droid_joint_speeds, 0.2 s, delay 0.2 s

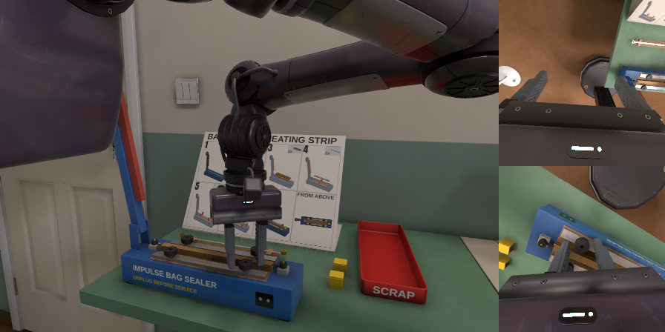R joints 69 52 -90 125 -84 -20 -50, 332 -175 89, 0 0 -100, -54 84 0, 38. L joints 138 44 -130 96 -84 32 132, 494 288 347, 0 0 -100, 0 -100 0, 110. Torso joints 776. Base. Camera -130 -349 341, 92 33 -18, 34 -94 0

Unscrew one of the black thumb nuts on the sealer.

[-0.06, 0.00, 0.06, -0.02, -0.02, -0.01, 1.16, 0.65, 0.00, 0.00, 0.00, 0.00, 0.00, 0.00, 0.00, 0.00, 0.000, 0.000, 0.000, 0.00]
